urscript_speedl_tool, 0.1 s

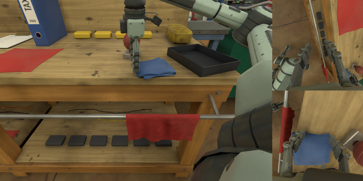R -6 215 497, -1 99 12, -13 -12 98, 74. L -484 60 253, 0 94 34, 1 -34 94, 44. Camera 1107, 0 58 82, 100 0 0

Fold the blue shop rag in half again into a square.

speedl(in_tool([-0.004, -0.100, -0.067, 0.26, -0.02, -0.18]), a=5) # right
rq_move(175) # right
speedl(in_tool([0.000, 0.000, 0.000, 0.00, 0.00, 0.00]), a=5) # left
rq_move(158) # left
